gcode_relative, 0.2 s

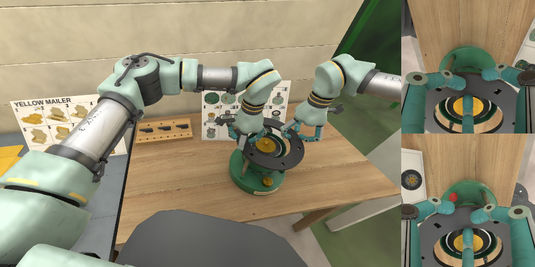R 561 -246 211, 0 0 -100, -98 20 0, 35, tips 0 -31 135, 11 7 126, -28 16 134. L 490 -53 212, 0 1 -100, 63 77 0, 35, tips 0 31 135, 11 -7 126, -28 -17 134. Base. Camera 107 14 639, 68 14 -72, 20 -98 0

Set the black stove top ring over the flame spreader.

T1 G91 G1 X-0.5 Y1.9 Z-0.1 A-0.2 B0.0 C-0.3 S19.1
T2 G91 G1 X1.2 Y2.7 Z0.1 A-0.2 B0.1 C-0.6 S20.0
